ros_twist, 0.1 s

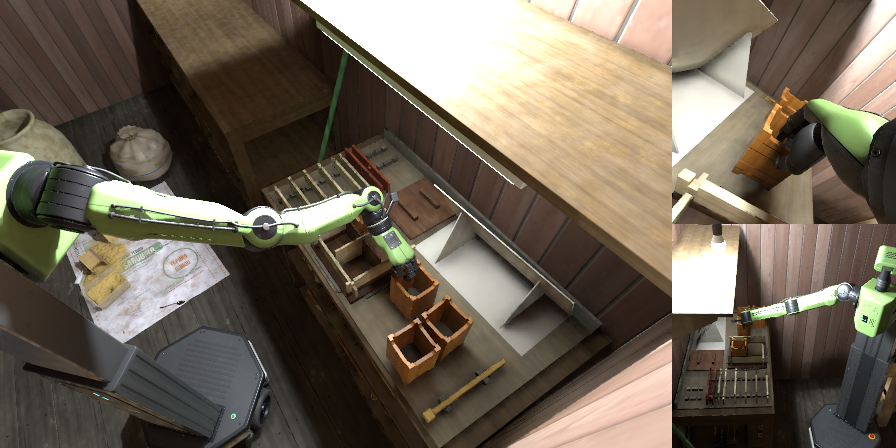R 271 -765 135, -13 -17 -98, -69 -70 21, 18, tips 15 31 124, 24 63 126, 6 63 125, -10 40 66. Base. Camera -265 -771 1054, 57 19 -80, 22 -97 -8

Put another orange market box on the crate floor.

twist: {linear: {x: 0.000, y: 0.000, z: 0.000}, angular: {x: 0.00, y: 0.00, z: 0.00}}
gripper: {position: 0.016}
thumb: {thumb_x: 0.004, thumb_y: 0.033, thumb_z: -0.001}
index: {index_x: -0.005, index_y: -0.030, index_z: 0.000}
middle: {middle_x: 0.000, middle_y: -0.025, middle_z: 0.000}
ring: {ring_x: 0.000, ring_y: 0.000, ring_z: 0.000}
cmd_vel: {linear: {x: 0.000, y: 0.000}, angular: {z: 0.00}}
